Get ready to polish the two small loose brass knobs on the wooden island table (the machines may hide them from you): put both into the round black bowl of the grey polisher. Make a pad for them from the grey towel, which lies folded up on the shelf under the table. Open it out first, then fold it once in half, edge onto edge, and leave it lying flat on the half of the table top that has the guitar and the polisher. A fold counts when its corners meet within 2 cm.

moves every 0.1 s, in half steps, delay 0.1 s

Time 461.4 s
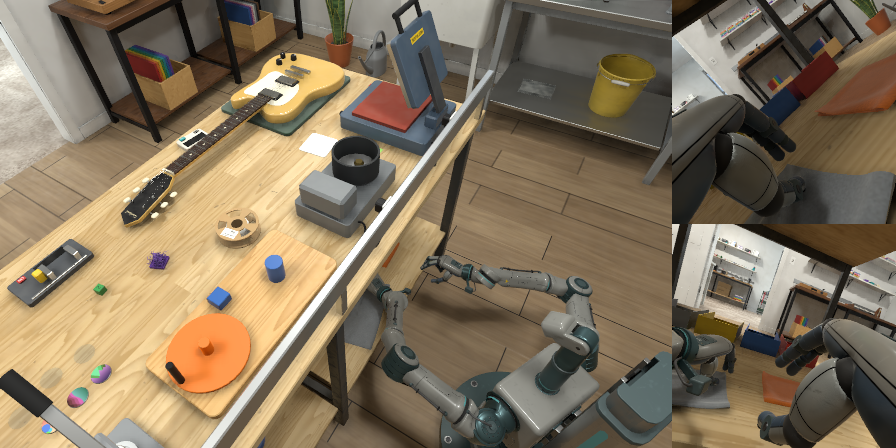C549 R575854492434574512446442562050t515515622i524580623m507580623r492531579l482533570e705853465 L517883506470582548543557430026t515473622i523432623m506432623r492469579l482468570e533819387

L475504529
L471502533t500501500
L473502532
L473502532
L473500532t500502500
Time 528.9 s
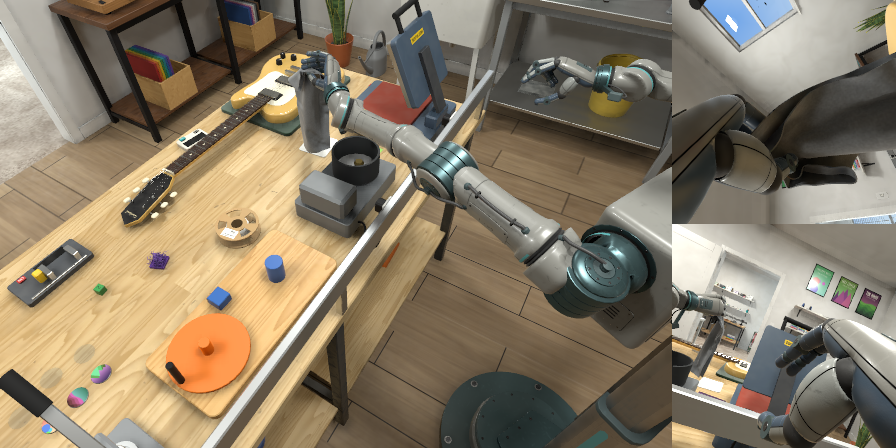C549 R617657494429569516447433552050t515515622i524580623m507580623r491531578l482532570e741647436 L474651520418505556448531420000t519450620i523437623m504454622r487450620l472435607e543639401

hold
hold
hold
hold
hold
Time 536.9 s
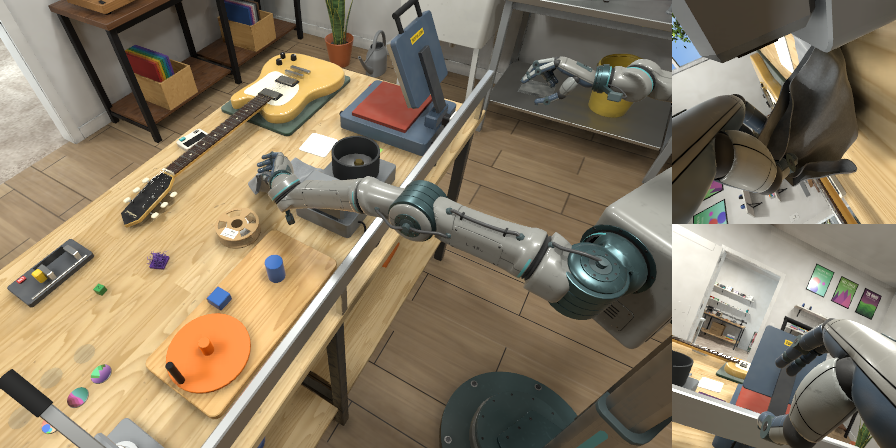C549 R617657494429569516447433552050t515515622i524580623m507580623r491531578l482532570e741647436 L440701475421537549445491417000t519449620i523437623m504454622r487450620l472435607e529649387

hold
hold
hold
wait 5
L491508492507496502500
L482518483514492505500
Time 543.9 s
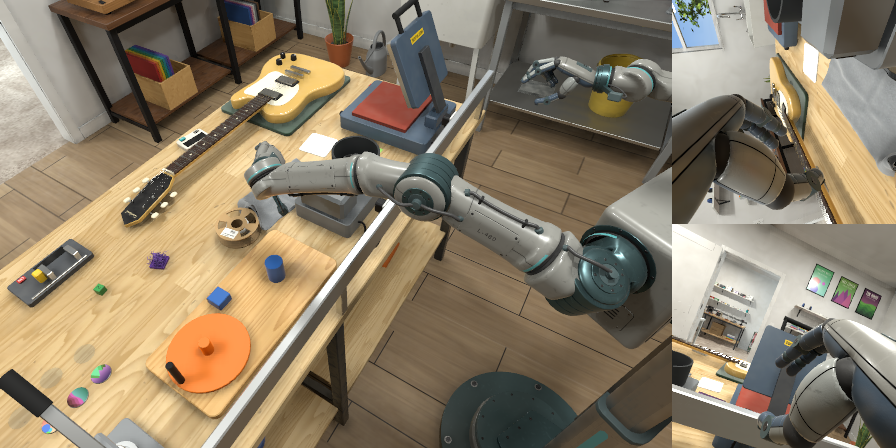C549 R617657494429569516447433552050t515515622i524580623m507580623r491531578l482532570e741647436 L441683458434560545445502417051t545469621i522398619m504407624r487412620l471416606e529628380

Lt499436457i504472477m500459480r496455476l491470480
Lt483457471l493477480
Lt485480485i500496496m500490491r499489489l497489488
Lt494495496i500498498m500492492r499495495l499496495
L500500500498500501500t498499501i500499499l499499498
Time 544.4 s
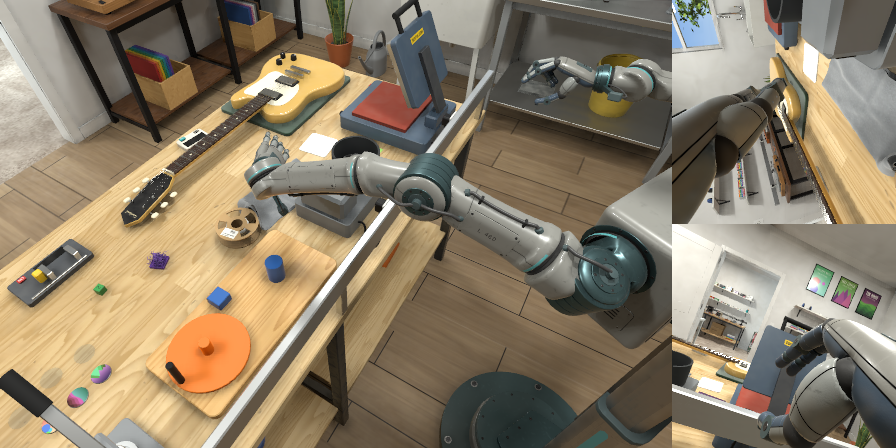C549 R617657494429569516447433552050t515515622i524580623m507580623r491531578l482532570e741647436 L441683458434560545445502417024t557397574i527360593m504355602r483360595l461381583e529628380

L496500501495502506500t499500501
L492500503491506514500
L489500506487508522500r500499499
L488500507483510528500
L487496510483512530500
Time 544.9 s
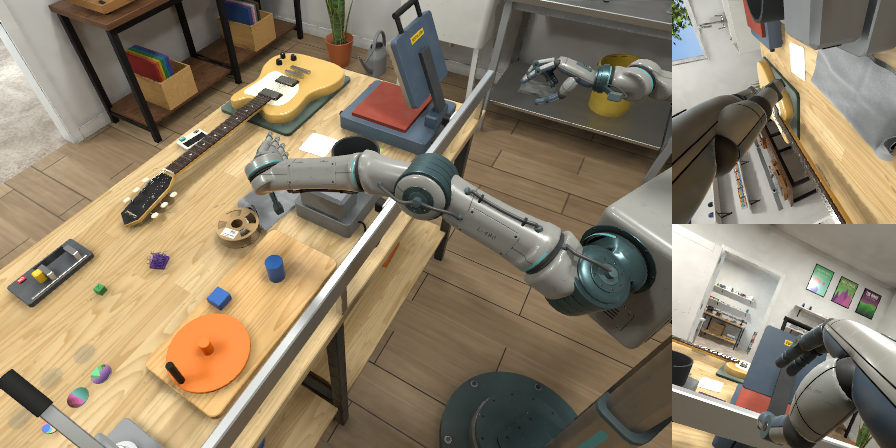C549 R617657494429569516447433552050t515515622i524580623m507580623r491531578l482532570e741647436 L439682459429555544442488420026t556397575i527360592m504350597r482358592l460380581e530629382

L490496513482512529500
L491496514482512529500
L492496516483512530500
L494494519482514529500
L497492520483514528500
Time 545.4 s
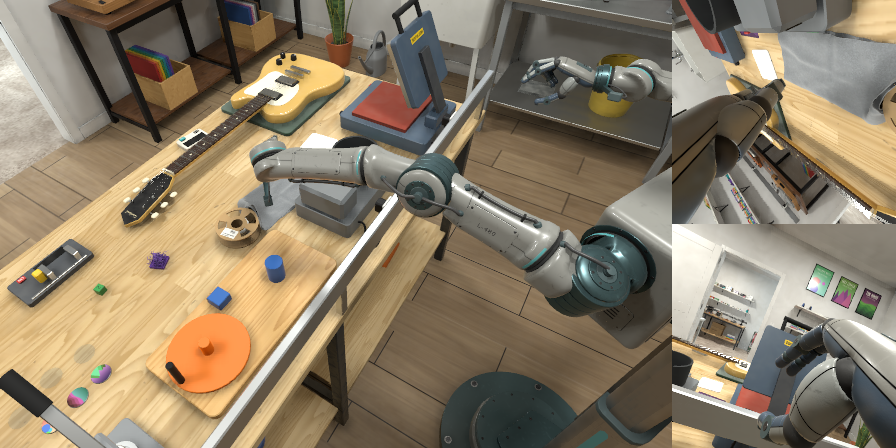C549 R617657494429569516447433552050t515515622i524580623m507580623r491531578l482532570e741647436 L436681463420541545440458431026t556397575i527360592m504350597r482358592l460380581e532632386

L498494521483514528500
L500494523483514528500
L502492526483516528500
L506492528483516528500
L507492530483516528500
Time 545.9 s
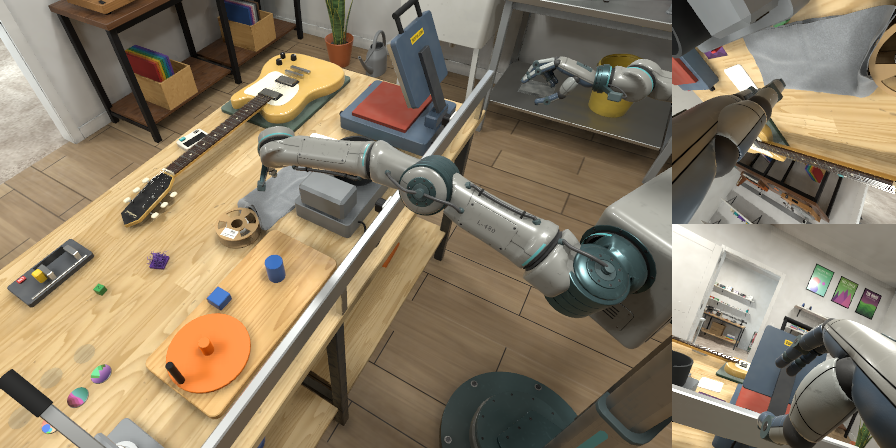C549 R617657494429569516447433552050t515515622i524580623m507580623r491531578l482532570e741647436 L436678470418525552447431451026t556397575i527360592m504350597r482358592l460380581e534636391

L508492531485516526500
L509494526487514522500
L508496521490512517500
L505498514494506509500
hold
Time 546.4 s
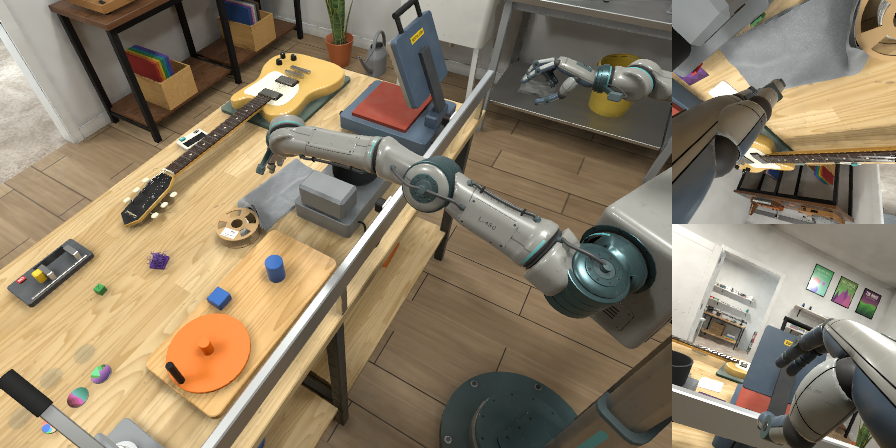C549 R617657494429569516447433552050t515515622i524580623m507580623r491531578l482532570e741647436 L438676477421517559456418464026t556397575i527360592m504350597r482358592l460380581e535638393

hold
hold
R500504500 L499502498
R500516500e500512500 L500514500e498510497
R500530500e500526500 L500532500e498524497
R500544500e500534500 L500544500e500534500
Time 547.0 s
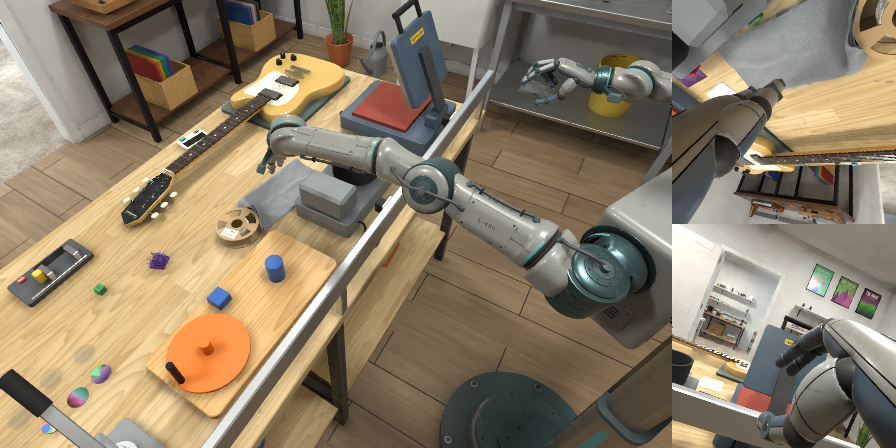C549 R617659494429569516447433552050t515515622i524580623m507580623r491531578l482532570e741650436 L439679477421517559456417464026t556397575i527360592m504350597r482358592l460380581e535642393

R500542500e500536500 L500544500e500538500
R500540500e500540500 L500540500e500540500
R500540500e500540500 L500538500e500540500
R500536500e500538500 L500538500e500538500
R500532500e500534500 L500532500e500532500
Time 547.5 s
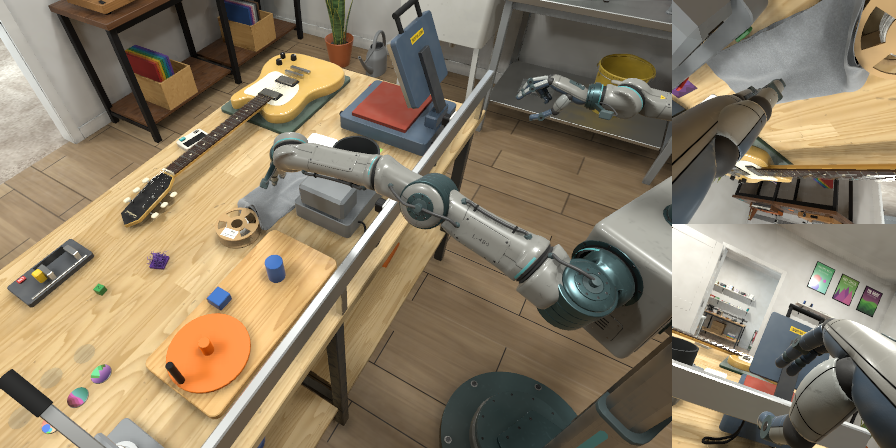C549 R617670494429569516447433552050t515515622i524580623m507580623r491531578l482532570e741659436 L438689477421517558457417464026t556397575i527360592m504350597r482358592l460380581e535650393

R500532500e500532500 L500530500e500532500
R500536500e500534500 L500534500e500534500
R500534500e500534500 L500534500e500534500
R498528501e500532500 L500530500e500530500
R500522500e500532500 L500520500e502530499
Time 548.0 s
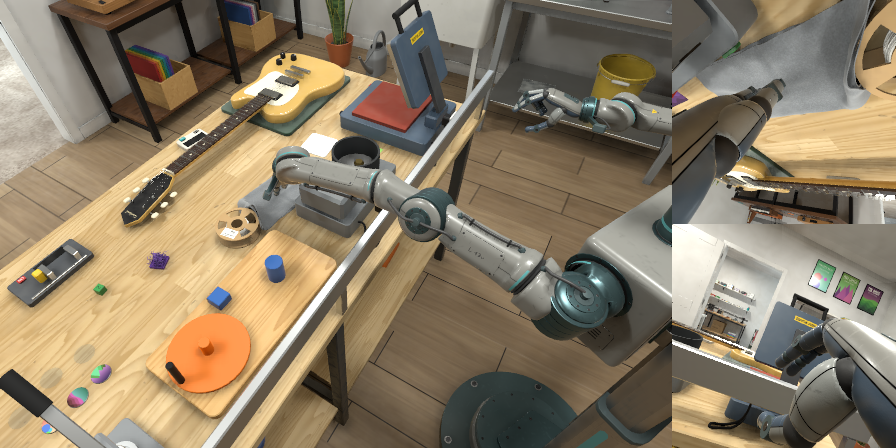C549 R617679494429569516447433552050t515515622i524580623m507580623r491531578l482532570e741668436 L438698477421517558457417464026t556397575i527360592m504350597r482358592l460380581e535660393

L500508500
hold
hold
hold
hold
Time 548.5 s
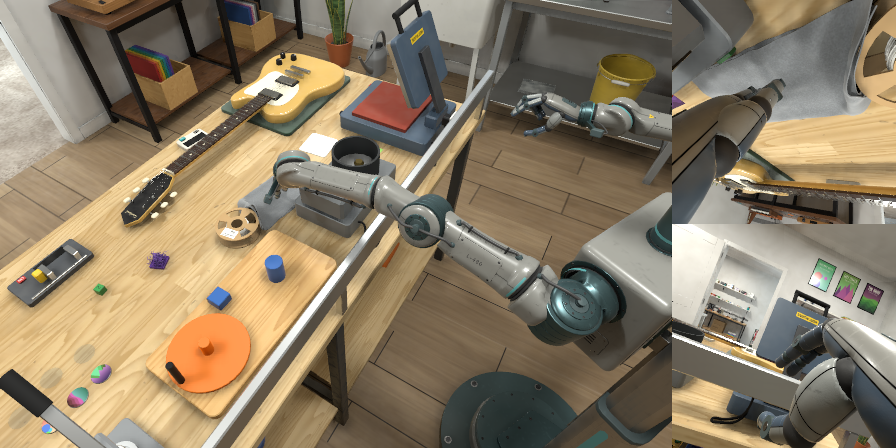C549 R617682494429569516447433552050t515515622i524580623m507580623r491531578l482532570e741672436 L438701477421516559457417464026t556397575i527360592m504350597r482358592l460380581e535663393

L505500506491506512500
R500500500 L511498512481512522500
L516498515478514524500
L515498514480514523500
L512498513480514523500
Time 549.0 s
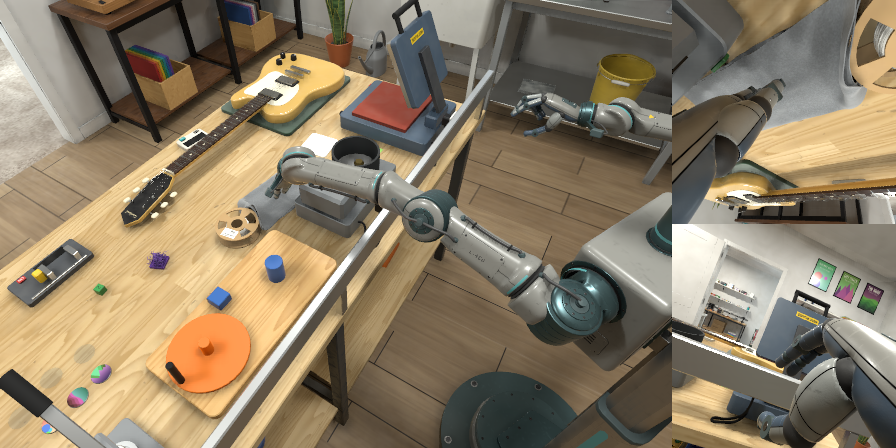C549 R617682494429569516447433552050t515515622i524580623m507580623r491531578l482532570e741672436 L441701479423513563465409477026t556397575i527360592m504350597r482358592l460380581e538662395

L511502512480512523500
L508506507488508514500
L505510506
L502512503500500500500
L500514500
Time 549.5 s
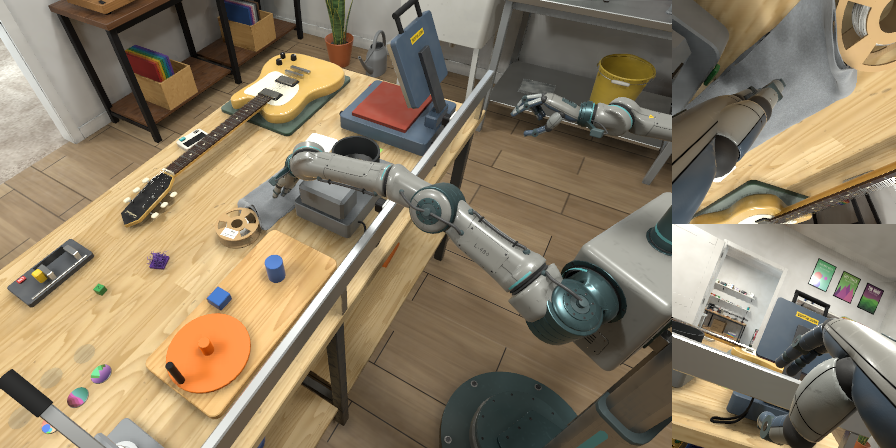C549 R617682494429569516447433552050t515515622i524580623m507580623r491531578l482532570e741672436 L443701482427510568479403492026t556397575i527360592m504350597r482358592l460380581e541661398

L500508500
hold
L500500500
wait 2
L500504500
L500506500
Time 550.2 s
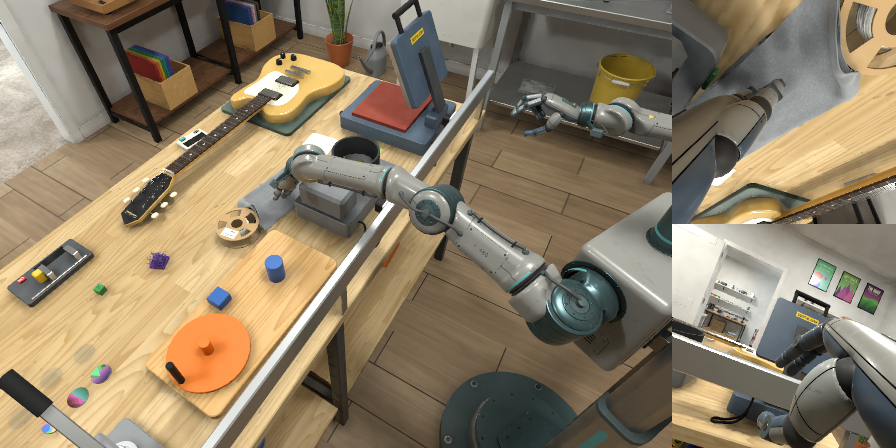C549 R617682494429569516447433552050t515515622i524580623m507580623r491531578l482532570e741672436 L443703482427510568479403492026t556397575i527360592m504350597r482358592l460380581e541661399

hold
hold
L501502504m501500499
L503502508
L508502511
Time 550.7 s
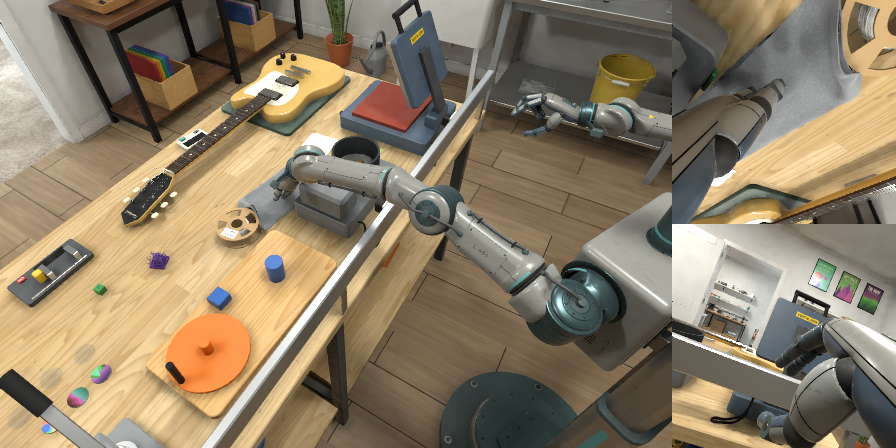C549 R617682494429569516447433552050t515515622i524580623m507580623r491531578l482532570e741672436 L443704482427510568478403492026t556397575i527360592m504351598r482358592l460380581e541662399

L511502514m500499499
L510502517
L509502516
L504502509
Lm499498498
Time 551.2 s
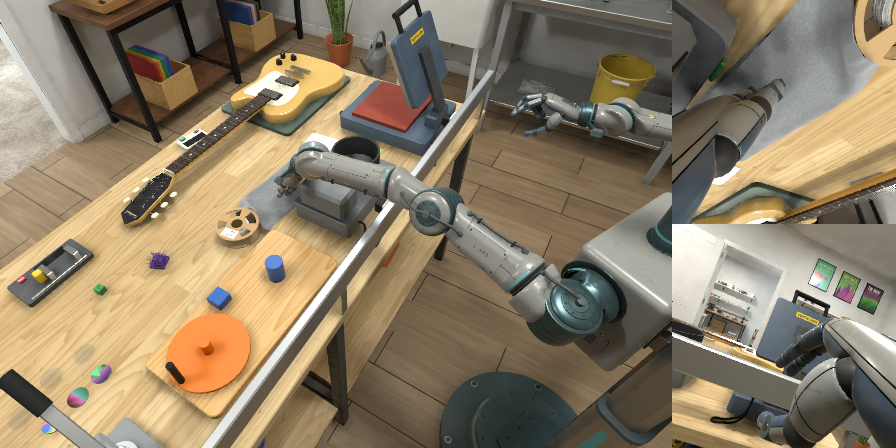C549 R617682494429569516447433552050t515515622i524580623m507580623r491531578l482532570e741672436 L446704486427510568478403492026t556397575i527360592m505351598r482358592l460380581e542664400

hold
hold
L504502505m499498497
L507502510
L509502516
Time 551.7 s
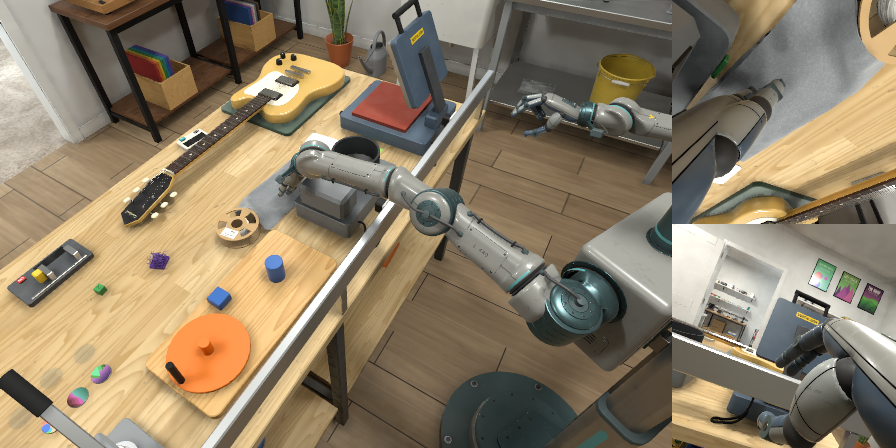C549 R617682494429569516447433552050t515515622i524580623m507580623r491531578l482532570e741672436 L447704487427510568478403492026t556397575i527360592m504351598r482358592l460380581e542664400

L509502516m500497497
L511502514
L510502513
L510502513
L510502513
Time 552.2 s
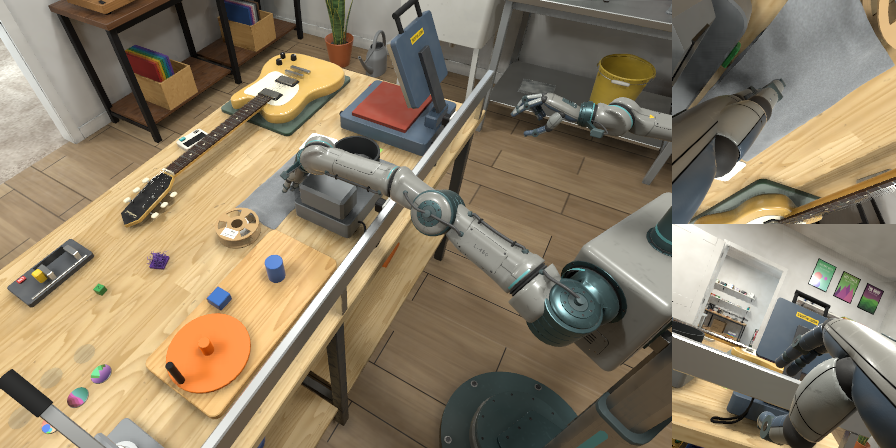C549 R617682494429569516447433552050t515515622i524580623m507580623r491531578l482532570e741672436 L449704490427510568478403492026t556397575i527360592m504350597r482358592l460380581e543666401

Lm500498496
hold
hold
L498494501
L498482501
L499462496
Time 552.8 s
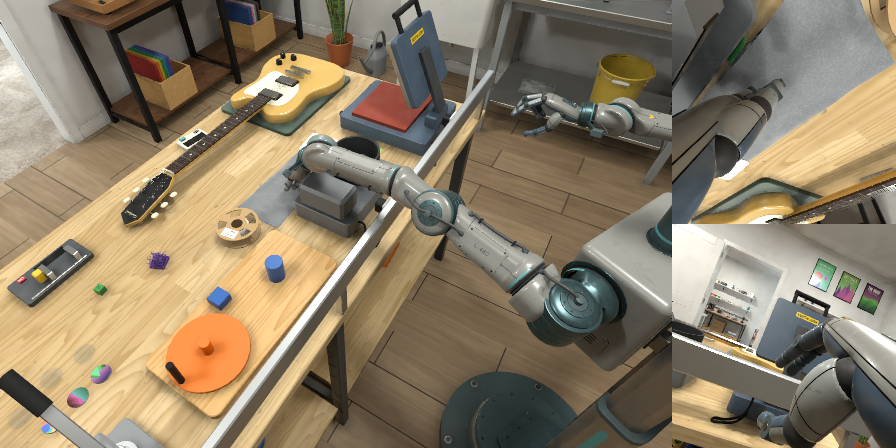C549 R617682494429569516447433552050t515515622i524580623m507580623r491531578l482532570e741672436 L451704491427511568478403492027t556397575i527360592m505349596r482358592l460380581e543667401

L500442490m500502502
L501426482
L501414474m500502502
L503410468m500501501
L502412463
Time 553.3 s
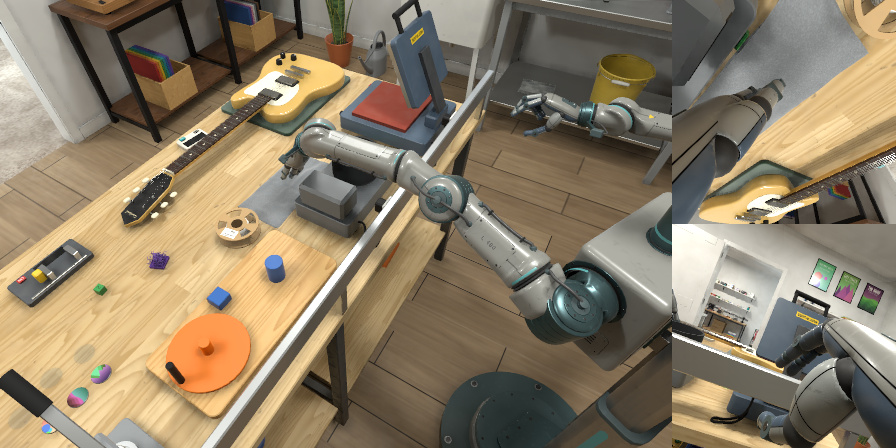C549 R617682494429569516447433552050t515515622i524580623m507580623r491531578l482532570e741672436 L450687488427510568478403492026t556397575i527360592m505350596r482358592l460380581e546655401

L503426468
L503448478
L502474489
hold
hold
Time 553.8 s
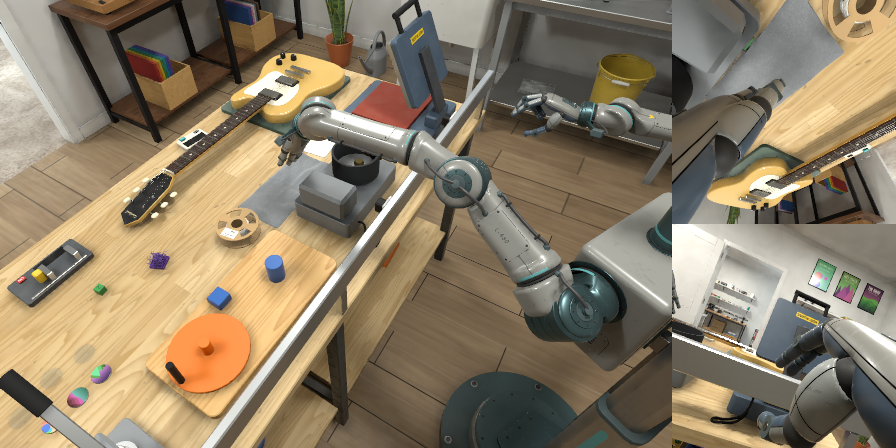C549 R617682494429569516447433552050t515515622i524580623m507580623r491531578l482532570e741672436 L451671481427510568479403492026t556397575i527360592m505350597r482358592l460380581e551643398

hold
L501516522510500503500
L501532544516502505500
L501542552518502504500
L503544550520502503500
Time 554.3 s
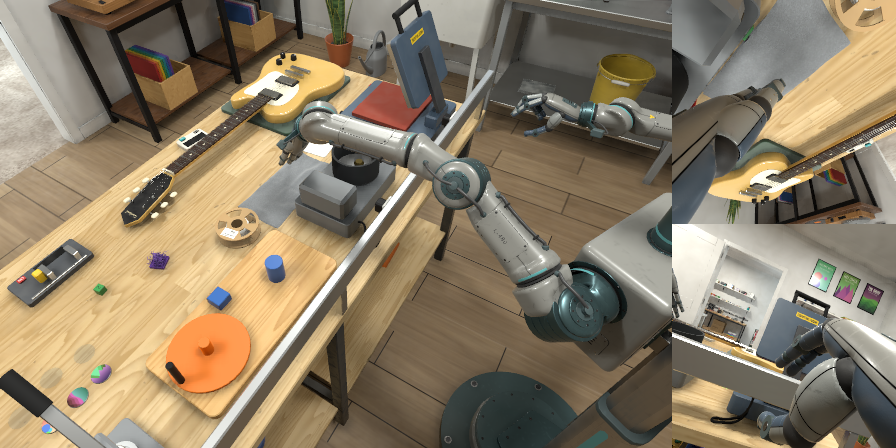C549 R617682494429569516447433552050t515515622i524580623m507580623r491531578l482532570e741672436 L452675487428504569480403484026t556397575i527360592m505350597r482358592l460380581e549647400

L505540544518502504500
L507538540516502505500
L509540536514502505500
L508540531510502503500
L507540530510502503500
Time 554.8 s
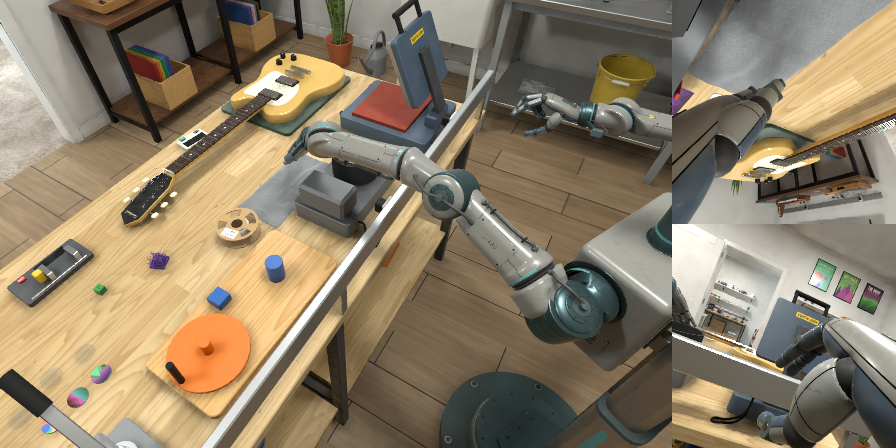C549 R617682494429569516447433552050t515515622i524580623m507580623r491531578l482532570e741672436 L453684497429491570483406471026t556397575i527360592m505350597r482358592l460380581e547655402

L509540528510502503500
L510540527510502503500
L510538527510502503500
L506524518
L502508506503500500500
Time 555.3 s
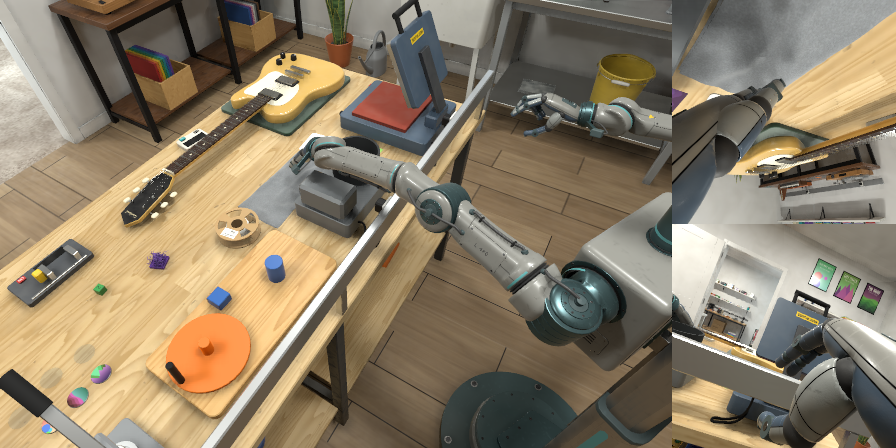C549 R617682494429569516447433552050t515515622i524580623m507580623r491531578l482532570e741672436 L456695505430483569485408463026t556397575i527360592m505350597r482358592l460380581e545666403

hold
hold
L497476482493500498500
L492454466485500496500
L493442458484498495500
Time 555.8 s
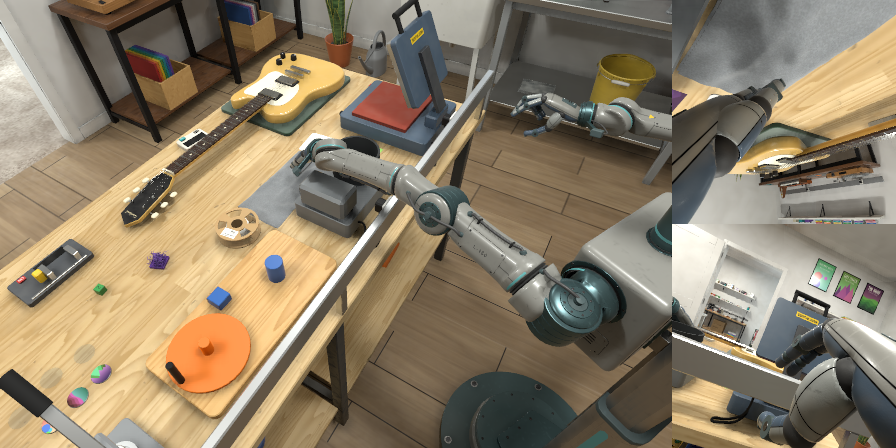C549 R617682494429569516446433552050t515515622i524580623m507580623r491531578l482532570e741672436 L455694504430484569485408463026t556397575i527360592m505350597r482358592l460380581e546665403

L492444453484496495500
L490444453482498496500
L488448451482498496500
L484448442485498496500
L483450433485498496500
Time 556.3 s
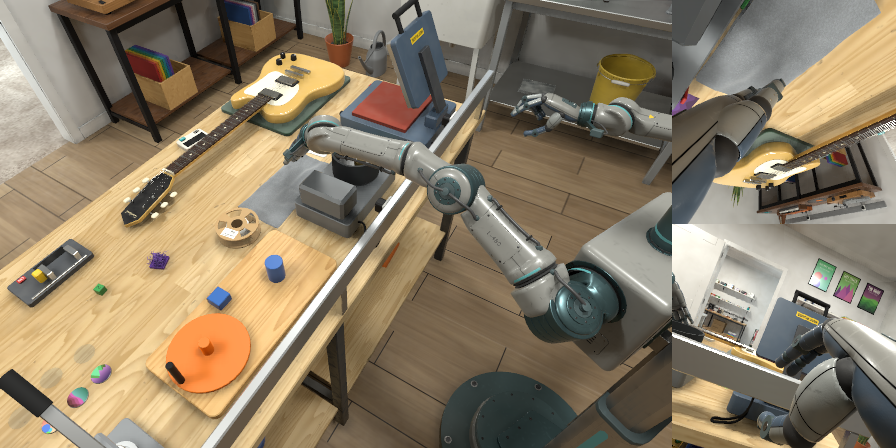C549 R617682494429569516447433552050t515515622i524580623m507580623r491531578l482532570e741672436 L453679492429498570482404479026t556397575i527360592m505350597r482358592l460380581e550649401

L481450427485498496500
L480456423486498495500e501456472
L479466421490498497500e500456467
L477478420493498498500e500460467
L477492420e500462467
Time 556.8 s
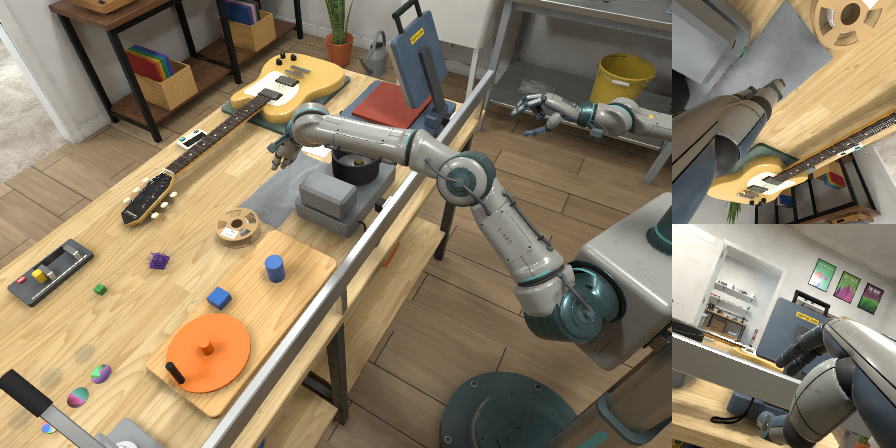C549 R617682494429569516447433552050t515515622i524580623m507580623r491531578l482532570e741672436 L447667470428509568479403491026t556397575i527360592m505350597r482358592l460380581e551635393

L477500420e498464464
L479506421e496466461
L477508420e493470458
L477506420e490474457
L479506426e490480460
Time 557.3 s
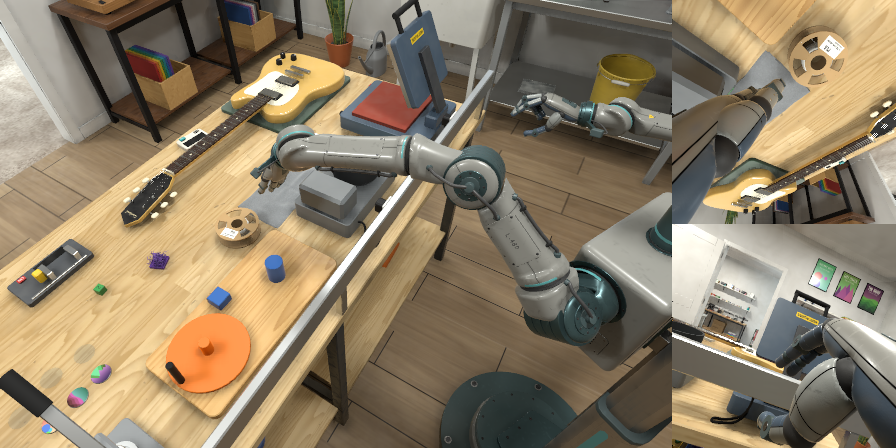C549 R617682494429569516447433552050t515515622i524580623m507580623r491531578l482532570e741672436 L441667450427510568479403491026t556397575i527360592m505350597r482358592l460380581e550627384

L488504454e494488475
Le498498491
hold
hold
R500498500
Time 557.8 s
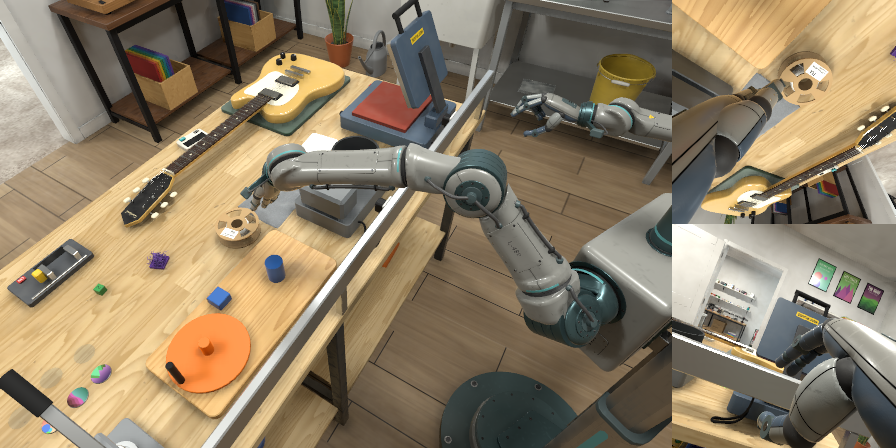C549 R617682494429569516447433552050t515515622i524580623m507580623r491531578l482532570e741672436 L439668440427510568478403491026t556397575i527360592m505350597r482358592l460380581e548624378

R499490498e500490500 L499492498e500490500
R500478500e500476500 L499478498e500476500
R500464500e500462500 L500462500e501464502
R500452500e500458500 L500450500e501458502
R500446500e500458500 L500446500e503456500
